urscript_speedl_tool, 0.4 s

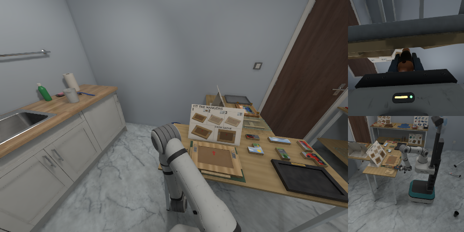R 71 694 458, 21 8 97, -98 0 21, 33. Base. Camera 1531, 0 55 83, 100 0 0

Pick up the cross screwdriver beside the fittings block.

speedl(in_tool([-0.089, -0.003, 0.051, 0.04, 0.17, 0.15]), a=5)
rq_move(254)
set_base([0.000, 0.000, 0.000])
